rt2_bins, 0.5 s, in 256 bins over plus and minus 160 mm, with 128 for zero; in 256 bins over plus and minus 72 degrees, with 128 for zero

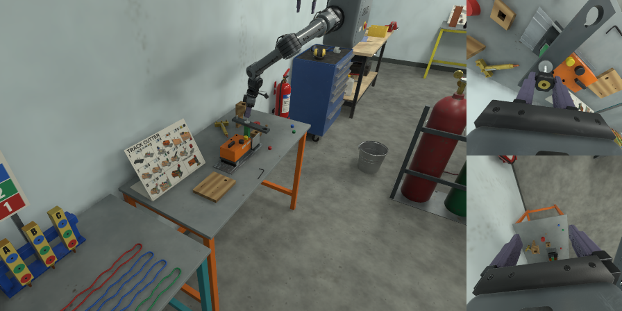R 340 -218 728, 0 0 -100, -100 0 0, 94. L 363 503 253, 18 10 -98, -50 87 -1, 36. Base. Camera -467 1916 1079, 45 -68 -57, -84 -55 -1

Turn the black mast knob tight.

0 128 128 128 128 128 128 0 128 128 123 128 128 128 254 128 128 128
